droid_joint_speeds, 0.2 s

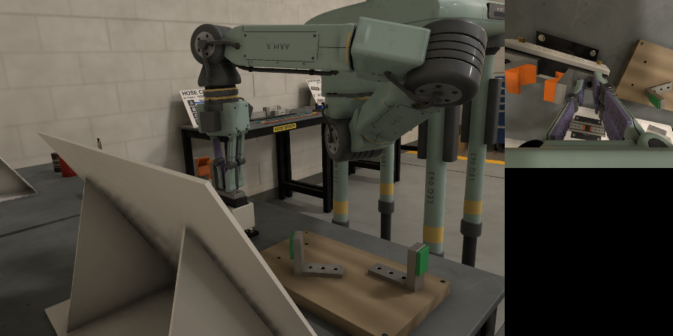R joints -64 113 65 123 57 97 96, 567 -36 130, 0 0 -100, -30 95 0, 14. Torso joints 594. Base. Camera 934 523 315, -59 -77 -24, -78 62 -7

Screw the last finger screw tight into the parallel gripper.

[-0.01, 0.00, 0.02, 0.00, 0.01, -0.02, -1.89, 0.88, 0.004, 0.000, 0.000, 0.00]
